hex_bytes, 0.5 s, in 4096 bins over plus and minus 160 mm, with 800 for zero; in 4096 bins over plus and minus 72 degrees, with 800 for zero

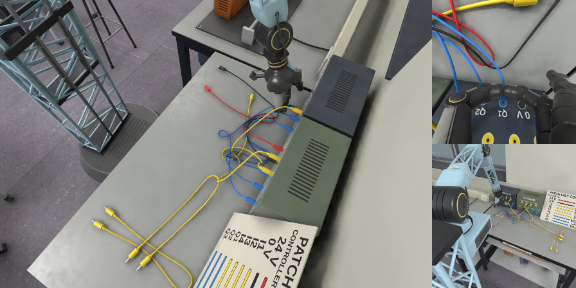R 271 661 512, 37 91 -16, 39 1 92, 0, tips 0 -12 159, 30 94 176, 0 8 162, -30 94 176. Camera 712, 2 89 46, 100 -3 0

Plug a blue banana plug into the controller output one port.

79F82A826800800800FF6800800800800800800800800800800800800
